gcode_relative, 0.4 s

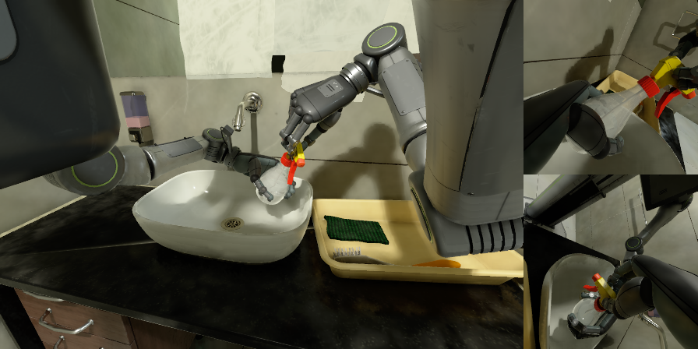R 590 -213 278, 36 41 -84, -72 69 3, 12, tips 20 46 147, 29 81 149, 9 72 148, -12 51 67, -26 50 60. L 627 -165 136, -57 -59 -57, -73 69 2, 52, tips 18 -20 147, 25 -90 148, 5 -89 148, -14 -92 143, -32 -100 129. Camera 56 -260 415, 90 23 -36, 24 -97 -2

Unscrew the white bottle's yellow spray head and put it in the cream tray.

T1 G91 G1 X-6.0 Y-6.9 Z12.6 A0.0 B0.0 C0.0 S10.7
T1 M100 (thumb) -2.1 -40.1 21.0
T1 M100 (index) 3.2 20.5 6.5
T1 M100 (middle) 1.7 19.4 9.4
T2 G91 G1 X0.2 Y0.2 Z-0.1 A0.0 B0.0 C0.0 S36.5
